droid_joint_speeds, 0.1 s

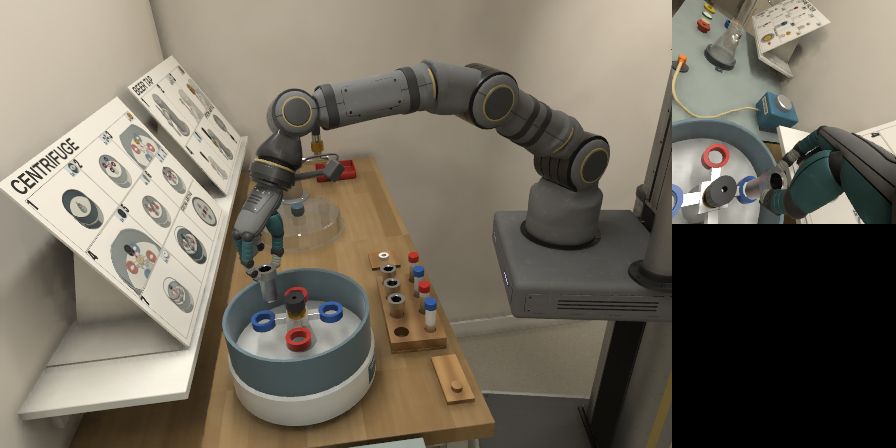R joints -33 47 -5 45 25 57 -37, 555 365 200, 0 0 -100, 51 86 0, 15, tips 13 19 104, 14 56 105, 6 37 53. Torso joints 529. Base. Camera 339 905 563, 17 -87 -47, -99 -15 -9

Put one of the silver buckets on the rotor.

[0.01, 0.27, -0.01, -0.43, -0.02, 0.15, 0.08, 1.00, 0.000, 0.000, 0.000, 0.000, 0.000, 0.000, 0.000, 0.000, 0.000, 0.000, 0.000, 0.000, 0.00]
